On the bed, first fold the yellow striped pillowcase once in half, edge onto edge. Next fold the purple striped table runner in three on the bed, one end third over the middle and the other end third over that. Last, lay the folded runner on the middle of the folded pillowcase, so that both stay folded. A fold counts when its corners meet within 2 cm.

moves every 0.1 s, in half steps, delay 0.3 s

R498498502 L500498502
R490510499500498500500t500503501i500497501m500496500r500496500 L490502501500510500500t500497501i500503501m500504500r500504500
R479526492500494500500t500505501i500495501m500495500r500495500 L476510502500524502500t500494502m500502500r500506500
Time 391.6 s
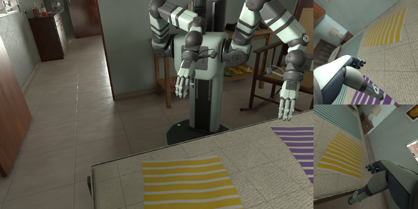C527 R522588452499600500453499412081t513490603i518589604m503590605r489590602e499518526 L610609436500600500547501588081t513510603i518411604m503410605r489410602e593512484

R471536486502492498500t500508501i500492501m500492500r500492500 L466516501500534502500t500482504i500510503m500505501r500506500
R467538485502492498500t500505500i500495500m500495500r500495500 L464516499500536502500t500499500i500502500m500502500r500501500
R467538485502492500500t500505500i500496500m500495500r500495500 L464514501500536502500t500499499i500503500m500505500r500503500
R469538484502492500500t500505500i500496500m500495500r500495500 L464514501498536502500t500502498i500503499r500505500
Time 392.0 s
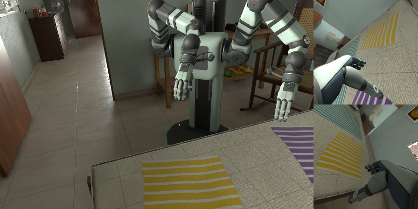C527 R519592450499600500456500410079t513493604i518585605m503586605r490586602e497519525 L607610436499600500557501582081t513507604i518414605m503413605r490415602e595513483

R469538484500492498500t500505500i500495500m500495500r500495500 L464514501500536502500i500506499m500504500
R467538485500492498500t500505500i500498500m500499500 L464514501500536502500m500505500r500505500
R467538487502492500500t501518500i500491501m500495500 L462512501500536502500t500499499i500499499m500505500r500504500
R469536484502492500500t500503500i500499500m500499500 L464512501500536502500t500496500i500500499m500505500
